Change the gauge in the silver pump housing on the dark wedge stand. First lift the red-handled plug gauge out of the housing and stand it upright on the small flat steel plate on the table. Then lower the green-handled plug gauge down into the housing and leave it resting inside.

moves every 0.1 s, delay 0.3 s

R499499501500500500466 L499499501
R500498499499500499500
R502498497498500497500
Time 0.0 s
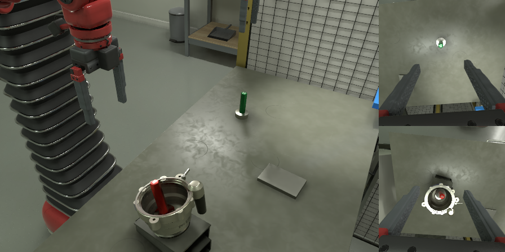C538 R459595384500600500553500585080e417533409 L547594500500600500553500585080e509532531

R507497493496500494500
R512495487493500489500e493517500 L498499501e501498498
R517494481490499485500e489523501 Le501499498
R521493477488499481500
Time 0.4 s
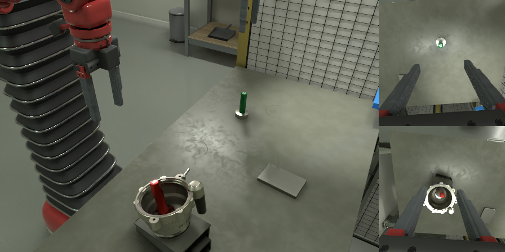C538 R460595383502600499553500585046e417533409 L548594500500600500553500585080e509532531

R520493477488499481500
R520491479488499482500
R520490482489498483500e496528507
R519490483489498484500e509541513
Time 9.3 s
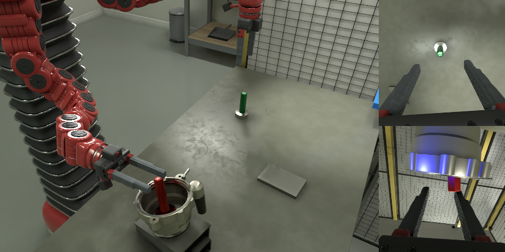C538 R484633371586496448552507585046e416648454 L547623500500600500553500585080e509560531

hold
R500500502
R500499502
R500497502
R500496502
hold
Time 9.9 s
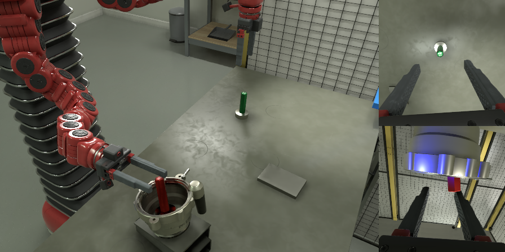C538 R484633371586496448552507585045e416648454 L547623500500600500553500585080e509560531

hold
hold
hold
hold
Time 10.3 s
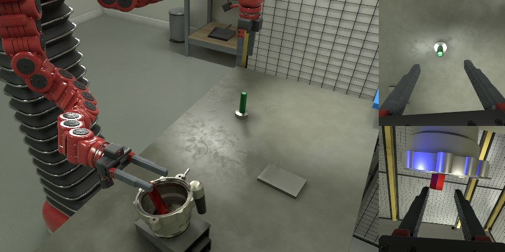C538 R484632372586497449552507585046e417647454 L547623500500600500553500585080e509560531

hold
hold
hold
hold
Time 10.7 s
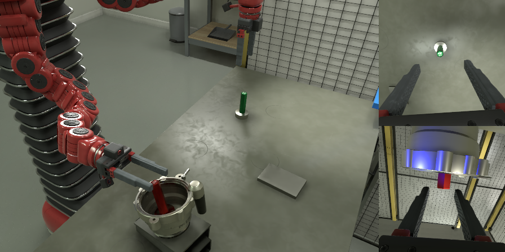C538 R485632372586497449552507585046e417647454 L547623500500600500553500585080e509560531

hold
R499502500
R499505500
R500510499500501499500e500504501
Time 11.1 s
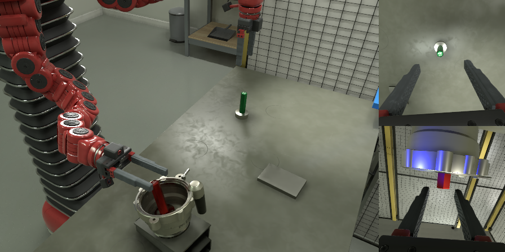C538 R485632372586497449552507585046e417647454 L547623500500600500553500585080e509560531

R500514499
R500514499
R500512500
hold
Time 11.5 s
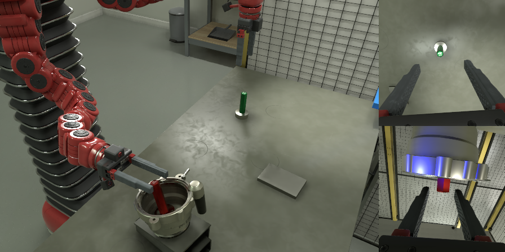C538 R485635371585496448552507585046e416648455 L547623500500600500553500585080e509560531

R499504500
hold
R498500500500500500460
R498499500500500500460
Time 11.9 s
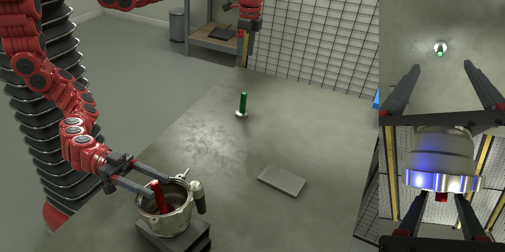C538 R485638371585496448552506585046e416650455 L547623500500600500553500585080e509560531

R499498500500500500460
R499498500500500500471
hold
hold
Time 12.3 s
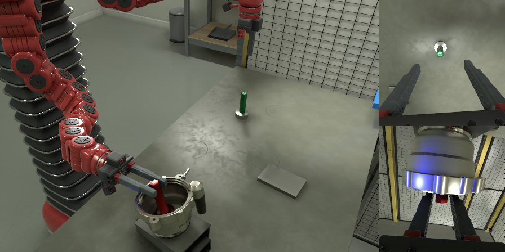C538 R485638371585496448552506585022e416650455 L547623500500600500553500585080e509560531

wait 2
R498492501
R497485502
R496469504
R495455506
R496441508
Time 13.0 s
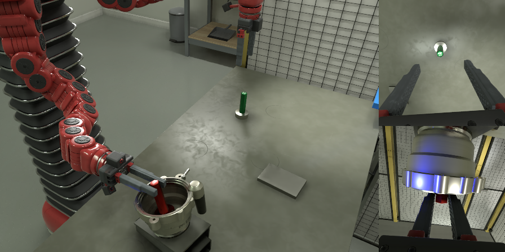C538 R485638371585497448552506585022e416649455 L547623500500600500553500585080e509560531

R500434509500500499500
R516440516501499500500e522468501
R533451522502498501500e526471505
R549465527503497503500
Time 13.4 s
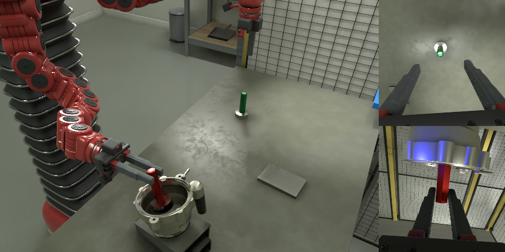C538 R483625372585498448552507585022e420641455 L547623500500600500553500585080e509560531

R559477530504497504500
R563486532504497504500
R565490533504497505500e529486509
R565497534504496505500e527488507
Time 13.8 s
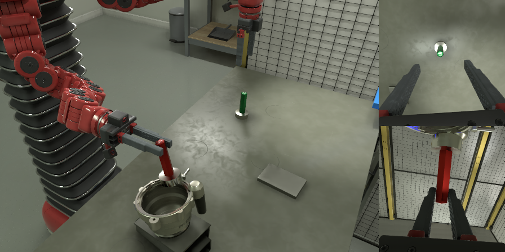C538 R494611378586501450550506586022e428632457 L547623500500600500553500585080e509560531

R566502534504496505500
R564509532504496505500
R563517533504496505500
R561522532504496505500
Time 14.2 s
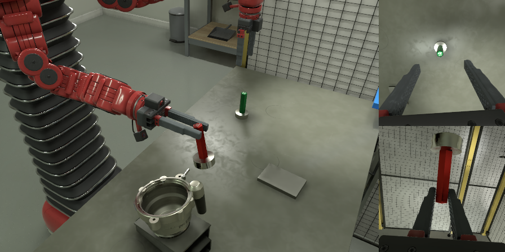C538 R514609388588508453547504588022e437627460 L547623500500600500553500585080e509560531

R559529531504496505500
R557533530504496505500
R555537530504496505500
R553541529504496506500
